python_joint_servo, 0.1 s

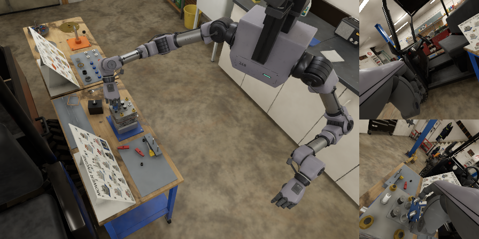R joints 11 56 70 91 -77 -81, 438 -574 197, 8 -2 -100, 52 85 2, 31, tips 15 15 124, 23 77 126, 5 44 66, -12 41 59, -27 38 54. L joints -25 41 123 23 -36 23, 435 359 236, 32 -14 -94, -94 9 -34, 0, tips 21 -44 80, 20 -47 125, 5 -44 74, -11 -40 66, -27 -37 60. Torso joints 636. Base. Camera 1035 166 1256, -55 -30 -78, -57 81 9
right.servo_j([0.193, 0.978, 1.225, 1.592, -1.344, -1.411])
right.gripper.move(0.031)
right.move_thumb(0.015, 0.015, 0.124)
right.move_index(0.023, 0.077, 0.126)
right.move_middle(0.005, 0.044, 0.066)
right.move_ring(-0.012, 0.041, 0.059)
right.move_little(-0.027, 0.038, 0.054)
left.servo_j([-0.428, 0.719, 2.152, 0.404, -0.624, 0.409])
left.gripper.move(0.000)
left.move_thumb(0.021, -0.044, 0.080)
left.move_index(0.020, -0.047, 0.125)
left.move_middle(0.005, -0.044, 0.074)
left.move_ring(-0.011, -0.040, 0.066)
left.move_little(-0.027, -0.037, 0.060)
torso.move(0.636)
base.move(0.000, 0.000, 0.000)

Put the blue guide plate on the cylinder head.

right.servo_j([0.180, 0.989, 1.241, 1.605, -1.338, -1.401])
right.gripper.move(0.016)
right.move_thumb(0.015, 0.020, 0.124)
right.move_index(0.023, 0.071, 0.125)
right.move_middle(0.005, 0.044, 0.067)
right.move_ring(-0.011, 0.041, 0.060)
right.move_little(-0.027, 0.039, 0.054)
left.move_thumb(0.021, -0.045, 0.081)
left.move_index(0.021, -0.047, 0.125)
